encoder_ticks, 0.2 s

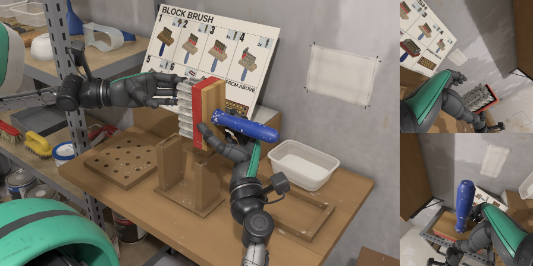R joints 14 34 -11 117 133 -23 21, 503 -98 306, 1 89 46, 100 -1 1, 54, tips 16 9 125, 21 78 125, 4 79 125, -12 79 121, -28 79 110. L joints 62 60 -55 124 58 -11 108, 498 12 331, -1 -100 0, -100 1 0, 90, tips 15 6 124, 21 -99 125, 4 -99 126, -12 -100 122, -28 -98 106. Torso joints 229. Base. Camera -31 -494 692, 66 54 -53, 63 -78 -1
2208,2432,1923,3375,3558,1791,2282,54,16,9,125,21,78,125,4,79,125,-12,79,121,-28,79,110,2748,2733,1418,3457,2706,1918,3278,90,15,6,124,21,-99,125,4,-99,126,-12,-100,122,-28,-98,106,229,0,0,2048

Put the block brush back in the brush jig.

2208,2432,1922,3376,3558,1792,2282,39,18,39,120,21,63,123,4,72,124,-12,76,120,-28,79,110,2743,2684,1431,3445,2680,1880,3290,90,15,6,124,21,-100,125,4,-100,125,-12,-100,122,-28,-100,105,229,0,0,2048
